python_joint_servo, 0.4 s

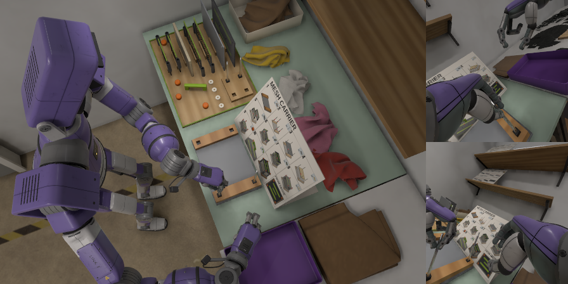R joints 43 52 -25 76 120 -58 -62, 516 -261 235, 14 53 -84, 60 63 50, 34, tips 15 23 124, 24 71 125, 6 71 125, -10 40 66. L joints 35 1 -55 103 -14 -77 50, 428 -119 156, 16 -14 -98, -97 16 -19, 1, tips 15 -39 125, 23 -54 125, 7 -56 126, -10 -40 62. Torso joints 504. Base. Camera 454 -413 1414, -2 35 -94, 100 -8 -5
right.servo_j([0.747, 0.909, -0.428, 1.333, 2.102, -1.019, -1.083])
right.gripper.move(0.034)
right.move_thumb(0.015, 0.023, 0.124)
right.move_index(0.024, 0.071, 0.125)
right.move_middle(0.006, 0.071, 0.125)
right.move_ring(-0.010, 0.040, 0.066)
left.servo_j([0.618, 0.023, -0.966, 1.805, -0.246, -1.345, 0.873])
left.gripper.move(0.001)
left.move_thumb(0.015, -0.039, 0.125)
left.move_index(0.023, -0.054, 0.125)
left.move_middle(0.007, -0.056, 0.126)
left.move_ring(-0.010, -0.040, 0.062)
torso.move(0.504)
base.move(0.000, 0.000, 0.000)

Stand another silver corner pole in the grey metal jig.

right.move_thumb(0.015, 0.022, 0.124)
left.servo_j([0.618, 0.020, -0.965, 1.789, -0.246, -1.336, 0.875])
left.gripper.move(0.000)
left.move_thumb(0.014, -0.043, 0.124)
left.move_middle(0.006, -0.053, 0.125)
